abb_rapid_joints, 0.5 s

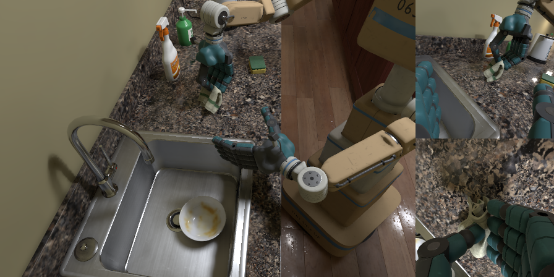R joints 18 43 93 -135 101 -1, 517 -452 962, 15 3 -99, -98 -16 -15, 2, tips 0 -13 176, 43 14 182, 14 14 182, -14 14 182, -43 14 182. L joints 45 -5 33 89 -74 -1, 591 -168 991, 0 -99 -11, -97 -2 23, 156, tips 0 97 180, 43 -93 183, 14 -93 183, -14 -93 183, -43 -93 183. Torso joints 630. Camera 974 258 1650, -32 -56 -77, -81 58 -8
T_ROB_R: MoveAbsJ [18.4,43.3,93.1,-135.0,100.7,-1.4], vmax, fine, tool0;
T_ROB_R: g_MoveTo 1.7;
T_ROB_R: Set_thumb [0.0,-13.1,176.4];
T_ROB_R: Set_index [42.7,14.4,182.2];
T_ROB_R: Set_middle [14.2,14.4,182.2];
T_ROB_R: Set_ring [-14.2,14.5,182.2];
T_ROB_R: Set_little [-42.7,14.4,182.2];
T_ROB_L: MoveAbsJ [44.9,-4.6,32.9,89.1,-74.4,-1.0], vmax, fine, tool0;
T_ROB_L: g_MoveTo 156.4;
T_ROB_L: Set_thumb [0.0,96.6,180.2];
T_ROB_L: Set_index [42.7,-93.4,183.4];
T_ROB_L: Set_middle [14.2,-93.4,183.4];
T_ROB_L: Set_ring [-14.2,-93.4,183.4];
T_ROB_L: Set_little [-42.7,-93.4,183.4];
Set_torso [629.6];

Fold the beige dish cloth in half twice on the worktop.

T_ROB_R: MoveAbsJ [25.9,40.7,90.9,-139.0,110.7,17.8], vmax, fine, tool0;
T_ROB_R: g_MoveTo 0.0;
T_ROB_R: Set_thumb [0.0,-1.5,171.4];
T_ROB_R: Set_index [42.7,7.4,180.2];
T_ROB_R: Set_middle [14.2,7.4,180.2];
T_ROB_R: Set_ring [-14.2,7.5,180.2];
T_ROB_R: Set_little [-42.7,7.4,180.2];
T_ROB_L: MoveAbsJ [44.8,-4.6,33.1,89.0,-74.3,-0.9], vmax, fine, tool0;
